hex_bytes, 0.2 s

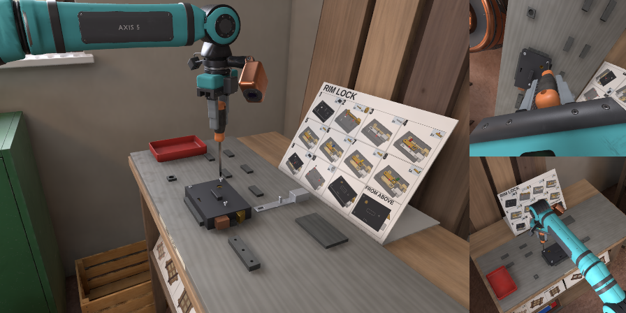R -38 262 798, 0 100 0, 50 0 87, 33. Camera 478, 0 41 91, 100 0 0

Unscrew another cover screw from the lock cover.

7F580F800804804CA2CA1
